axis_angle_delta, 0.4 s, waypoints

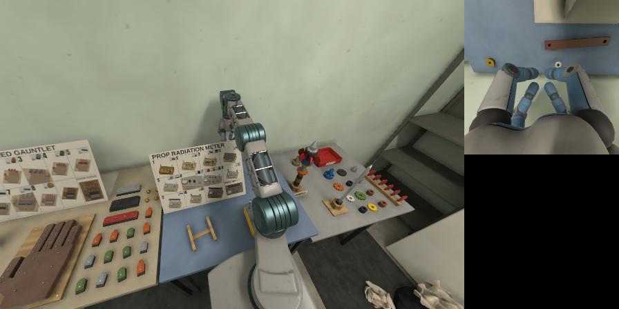R 746 -24 162, 4 0 -100, 69 72 3, 23, tips 0 -21 157, 21 0 157, 0 21 157, -21 0 157. Base. Camera 21 143 727, 71 -19 -68, -25 -97 0

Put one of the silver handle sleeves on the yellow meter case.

position: 1.7 5.5 -5.8; rotation: -0.10 -0.98 -0.15 0.7; gripper: 2.3; thumb: 0.0 0.0 0.0; index: 0.0 0.0 0.0; middle: 0.0 -0.1 0.0; ring: 0.0 0.0 0.0
base: 0.0 0.0 0.0
